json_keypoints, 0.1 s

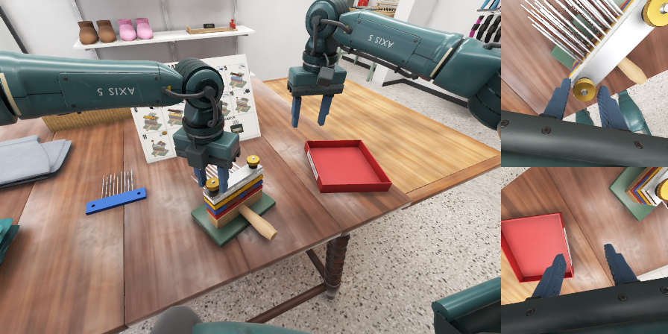R 538 -293 217, 0 0 -100, 14 99 0, 55. L 453 -41 155, 0 0 -100, -59 -80 0, 39. Base. Camera 110 -23 489, 73 -21 -65, -28 -96 0
{"right": {"points": [538.6, -292.3, 336.9, 532.9, -329.8, 216.9, 543.8, -255.2, 216.8]}, "left": {"points": [453.5, -40.9, 274.8, 435.9, -64.5, 154.8, 470.9, -17.2, 154.8]}, "base": [0.0, 0.0, 0.000]}

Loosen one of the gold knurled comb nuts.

{"right": {"points": [538.5, -292.2, 336.8, 532.9, -329.8, 216.9, 543.7, -255.2, 216.7]}, "left": {"points": [453.4, -40.8, 274.7, 426.6, -52.8, 154.6, 480.2, -28.4, 154.7]}, "base": [-0.1, 0.1, 0.000]}
